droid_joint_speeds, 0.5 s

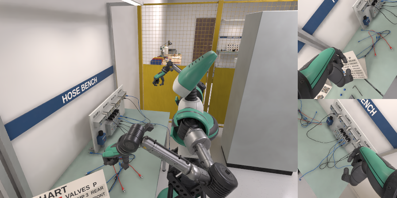R joints 114 114 -75 111 111 -91 -22, 286 -478 382, 0 0 -100, 90 43 0, 10, tips 18 29 106, 17 65 108, 7 44 74, -10 41 66, -21 39 59. L joints 106 115 -70 111 113 -88 -23, 290 485 379, 0 -1 -100, -91 42 0, 10, tips 17 -29 107, 18 -65 108, 6 -44 74, -10 -40 66, -21 -39 60. Torso joints 338. Base. Camera 67 954 886, 19 -90 -40, -98 -21 -1

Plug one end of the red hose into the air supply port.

[0.01, 0.00, 0.04, 0.08, 0.00, -0.01, 0.07, 0.89, 0.000, 0.000, 0.000, 0.000, 0.000, 0.000, 0.000, 0.000, 0.000, 0.000, 0.000, 0.000, 0.000, 0.000, 0.000, 0.00, 0.03, -0.03, -0.06, 0.02, 0.00, -0.08, 0.90, 0.000, 0.000, 0.000, 0.000, 0.000, 0.000, 0.000, 0.000, 0.000, 0.000, 0.000, 0.000, 0.000, 0.000, 0.000, 0.000, 0.001, -0.139, -0.336]
